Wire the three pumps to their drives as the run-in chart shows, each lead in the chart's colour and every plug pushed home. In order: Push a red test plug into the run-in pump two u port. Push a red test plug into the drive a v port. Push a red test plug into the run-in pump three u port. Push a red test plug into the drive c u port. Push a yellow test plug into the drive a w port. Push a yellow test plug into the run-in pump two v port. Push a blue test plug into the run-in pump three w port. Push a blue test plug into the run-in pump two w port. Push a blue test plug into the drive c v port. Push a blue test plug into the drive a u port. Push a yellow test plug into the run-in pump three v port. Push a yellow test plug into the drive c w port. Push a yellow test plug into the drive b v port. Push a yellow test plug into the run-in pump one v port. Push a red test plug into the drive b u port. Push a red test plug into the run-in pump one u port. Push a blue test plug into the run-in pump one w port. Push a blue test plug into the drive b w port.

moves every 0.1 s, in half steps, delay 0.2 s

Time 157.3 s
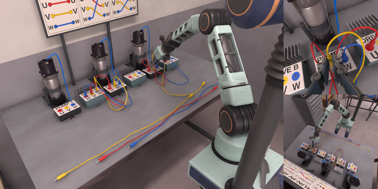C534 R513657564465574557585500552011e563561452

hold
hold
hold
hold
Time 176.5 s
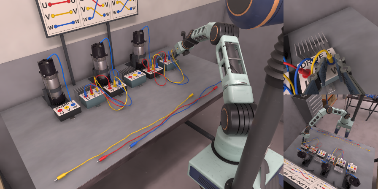C534 R549660594471570565591498542022e579580467

R522474440500496494500
R519458418496486480500
R505456410492478469503
R493462416489472461503
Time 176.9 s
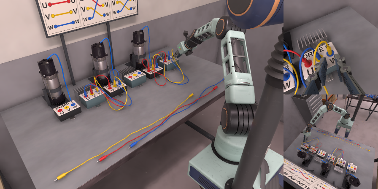C534 R552657585472571565589495545022e582572462

R483472425488468458500
R483478432487468456500
R485482431487468454500
R487486430489468455500
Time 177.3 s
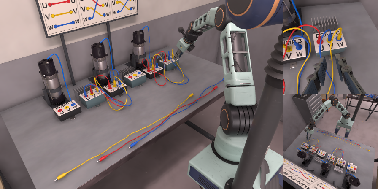C534 R550649567481582554574475563025e576558450

R488492428489468455500
R492496425488468453500
R492500427487468454500
R494506426487468456500
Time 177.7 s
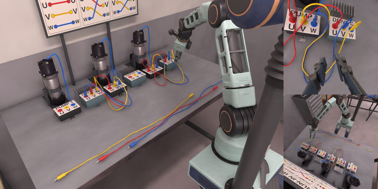C534 R548646552497589546546461580025e567552441

R499510427489468455500
R499514427489468455500
R499518429489468455500
R500522430489470455500
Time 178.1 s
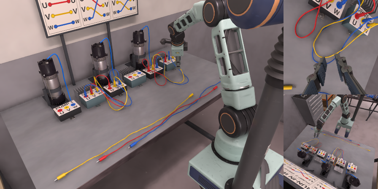C534 R547648536516590540510458590025e560547432

R499526429489468455500
R499528429487468456500
R500528430487470456500
R500532430489470455500
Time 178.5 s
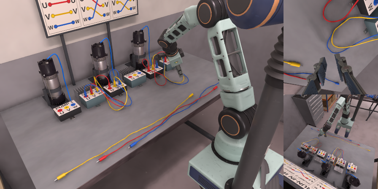C534 R547653520536584540475467591025e554545426

R501536428490470457500
R501542422490470457500
R503544421490474463500
R502542425494482477500
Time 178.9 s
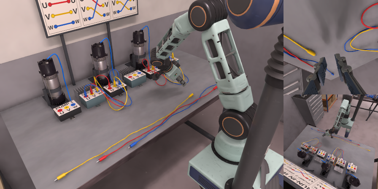C534 R548660505552573544447487584025e547546422

R504534442496492489500
R502518470
hold
R500500500
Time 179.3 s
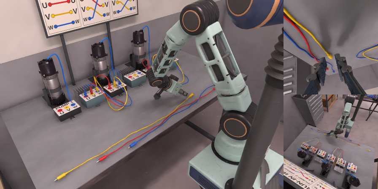C534 R548668490557566548436499577025e540548419

hold
R506502504500498500500
R522504514500494500500
R536510526500490500500
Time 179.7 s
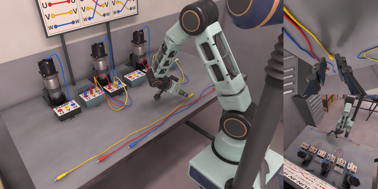C534 R548668490557566548436500577025e539548419

R549518534500484500500
R544526531498484501500
R529526518498490501500
R511522507
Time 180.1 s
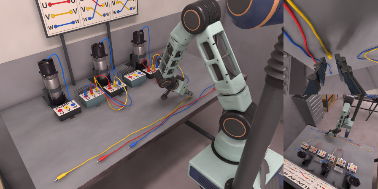C534 R557671496553566553430500571025e541548421

R501514502
R500508500
R500508500
R500508500500500500475
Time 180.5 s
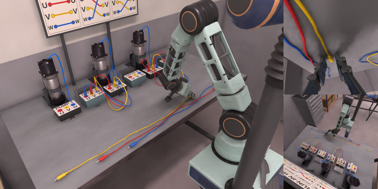C534 R559674498552567554428500569025e540549424

hold
hold
hold
hold
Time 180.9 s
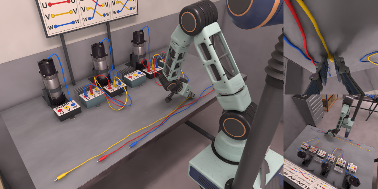C534 R560674497552566554428501569012e540550424

hold
hold
hold
R484480508499500504500
R469452515499502509500
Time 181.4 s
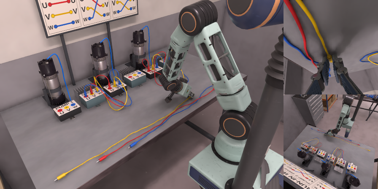C534 R560674498553566554428500569011e540550424

R458426518501514521500
R449422519503526533500
R441426520503532539500
R436436517501532542500
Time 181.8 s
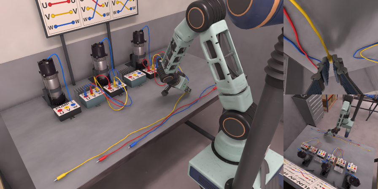C534 R554665500549570552431495572011e546545419

R431448515502530544500
R429458513504530543500
R427466516503532541500
R426470519501532542500
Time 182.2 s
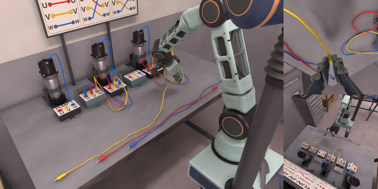C534 R540651504537583543455476586011e554541415

R427474520502532544500
R432476523504530543500
R434476529504530543500
R437478534504530543500
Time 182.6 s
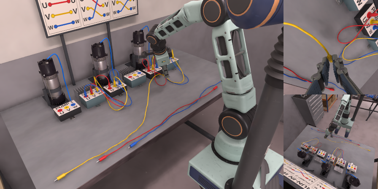C534 R524644507519591537487465593011e554541416

R437480538502532544500
R438484542502532544500
R443488544503530541500
R446488548504530543500
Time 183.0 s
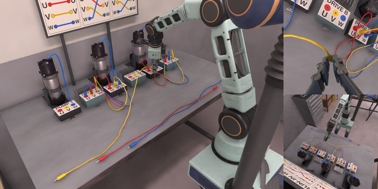C534 R510640514499593537521464591011e554542419

R448490551504532543500
R451494555504532543500
R453500556504532543500
R457510555504530543500
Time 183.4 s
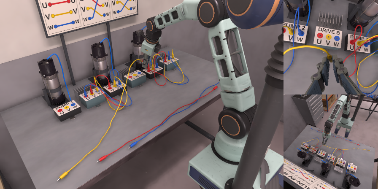C534 R498637525480589541551474582011e553545424

R460536551505528540500
R465560548504528537500
R476572529504518524500
R489568512503506509500
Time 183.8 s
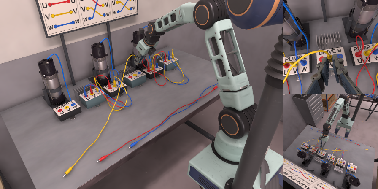C534 R488640537464579550574492566011e552549432

R499542503
R499516498
hold
hold
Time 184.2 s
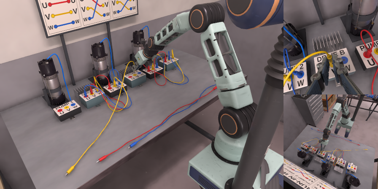C534 R484653541460574554580500560011e551554439

hold
hold
hold
R502502499499500503500
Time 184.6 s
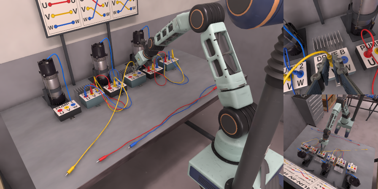C534 R485653541460574554580499560011e551554439

R502506499
R502510499499500503500
R499512498499500503500
R500512500
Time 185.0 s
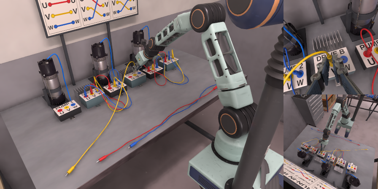C534 R485654541459574554580501560011e552554440

R499512498
R499512498
R500512500
R500514500
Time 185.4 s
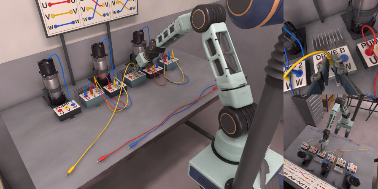C534 R485656540459574553580502560011e553555441

R501516497
R501518497
R501522496
R501522496
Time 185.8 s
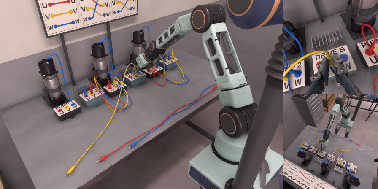C534 R485657541458573554580501560011e553556442

R501526496
R503530495
R503534495
R502538493
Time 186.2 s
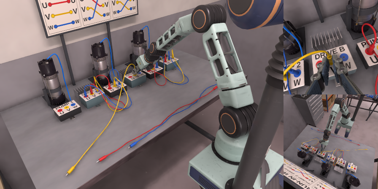C534 R485658540458572555580501560011e554556443

R502542493
R504548492
R504552492
R503554491
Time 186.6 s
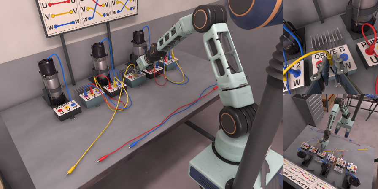C534 R485658540457571556580501560011e554556443

R505548490
R506554487
R499504503500500500500
hold
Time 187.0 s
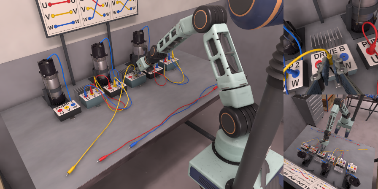C534 R485660541457570557580501560011e555557445

R497502503497500499500
hold
hold
hold
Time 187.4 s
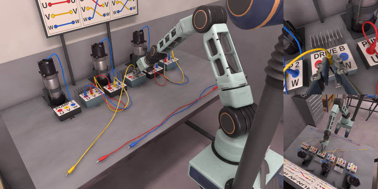C534 R485660541457570557580501560011e555557444

R499506503
R499508503
R499510503
hold
hold
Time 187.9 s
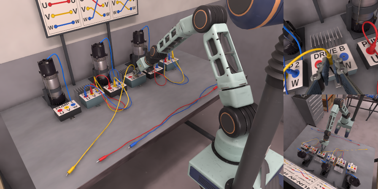C534 R485660541457570557580501560011e555557445

R499502503
hold
hold
hold
R500500500
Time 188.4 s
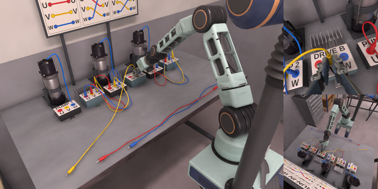C534 R485660541457570557580501560011e555557445

hold
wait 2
R500500500500500500511
hold
hold
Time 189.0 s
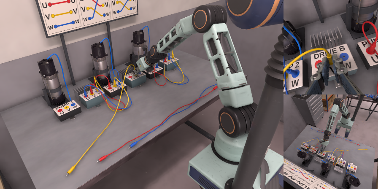C534 R485660541457570557580501560011e555557444

hold
R503498497
R516490478
R529480454497500499500
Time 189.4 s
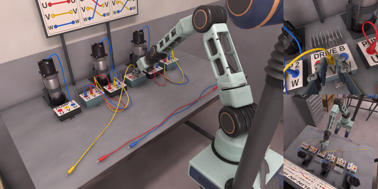C534 R485660541457570557580501560022e555557444

R533462428491504499500
R522452404480508498503
R499450391470514498503
R476458390461520496500e465466408
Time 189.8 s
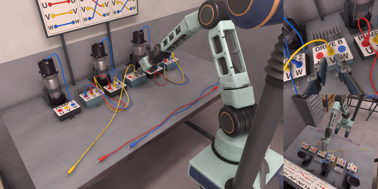C534 R490656532458572556581502559022e559550437

R460468387456522496500e470480430
R459478389456522496500
R448486383454520496500
R445494386456520494500
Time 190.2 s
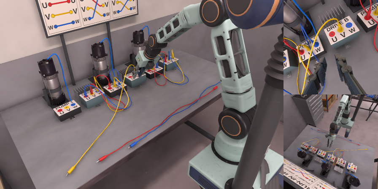C534 R487647508465585541588514546025e554542417

R441502387454522494500
R436508384454522496500
R436510386454520496500
R436512386454520496500
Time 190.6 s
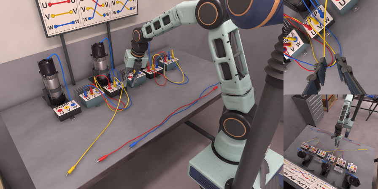C534 R475645483473595516594523525025e549542413

R437512388454520496500
R436512386454522496500
R436514386454522496500
R439516388455520498500
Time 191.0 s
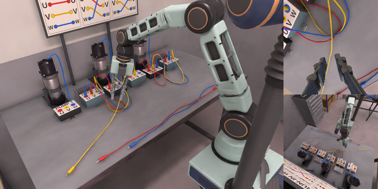C534 R462647459476596489597524502025e541545415

R440520391455520498500
R440526389455522498500
R440536391455522498500
R443542395455520498500
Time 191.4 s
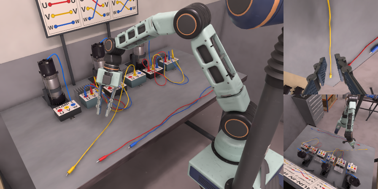C534 R449650435475589462596518479025e533551418

R445550398459520497500
R448554403466518499500
R457548417477512501500
R469536441490504501500
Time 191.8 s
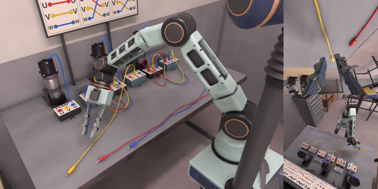C534 R437659412470574440592505460025e524558422

R482522466
R495508491500502500500
R501500502
hold
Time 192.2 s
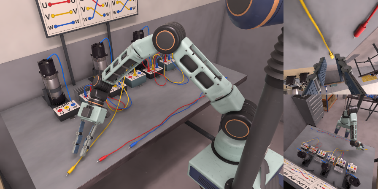C534 R430667398467567434590500456025e518564423

R499502496
R492504484
R484510465
R475520451500502500500
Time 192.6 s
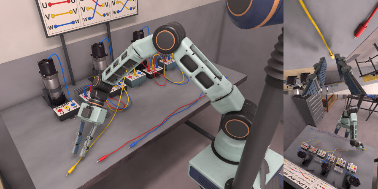C534 R430667398467567434589500455025e518564423

R474528448
R483526463
R492524484
R499516496
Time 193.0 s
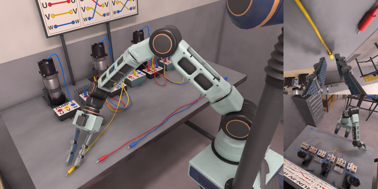C534 R425671389466567434589500455025e514566420

R499510498
R500506500
R500506500500502500500
R500506500500502500475
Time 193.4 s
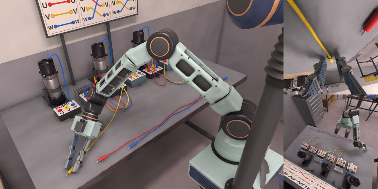C534 R424674387466567434589500454025e512568420

hold
hold
hold
hold
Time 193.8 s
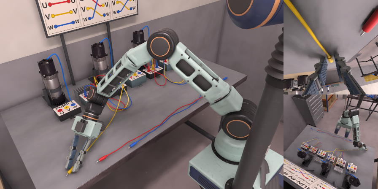C534 R424674387466567434589500454017e513568420

hold
hold
hold
R493478517503498501500
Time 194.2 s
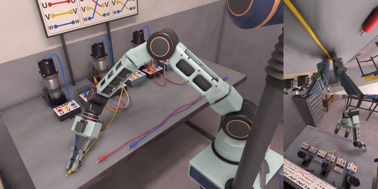C534 R424674387466567434589500454011e512568420

R488450534507496502500
R486424551520488504500
R484418560534478507500
R488422572541472509500
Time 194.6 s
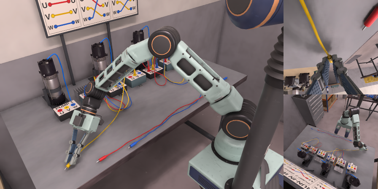C534 R423667392466569436590503456011e514566420

R494436576543472509500
R498450581545472508500
R499464578545472508500
R500472580543472509500
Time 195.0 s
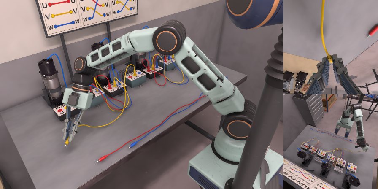C534 R421652407472584453596520478011e517561414

R499474585546472510500
R494476582546472510500
R489478580545472508500
R482482578545472508500
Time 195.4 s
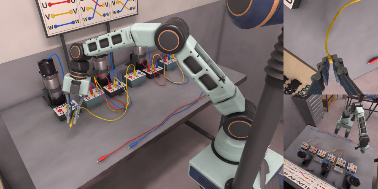C534 R420646425473594477595529507011e518558411

R477484577544472511500
R475486576546472510500
R470488573546472510500
R462490568544472511500
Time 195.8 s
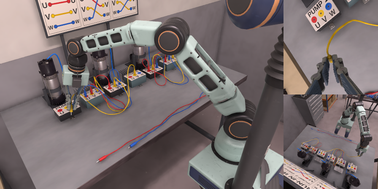C534 R416642442469595502589528537011e518558409

R458494569544472511500
R457498565546472510500
R453508562546472510500
R456534557542474511500
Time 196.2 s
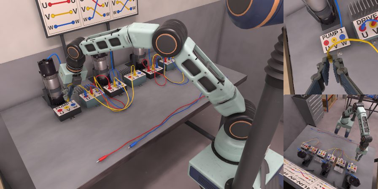C534 R408640458459588525576517563011e517559408

R462562551537476511500
R475574532525486506500
R487568513509494503500
R497544503
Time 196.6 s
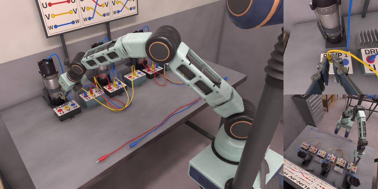C534 R399649469448575540562501578011e512564407

R503516501
hold
hold
R500502500
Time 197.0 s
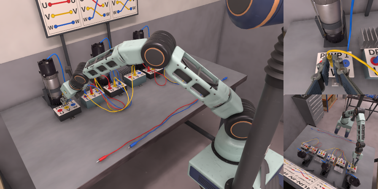C534 R399656470447574541561500579011e508567407

hold
hold
R501502502
R503506501501500502500
R503510501
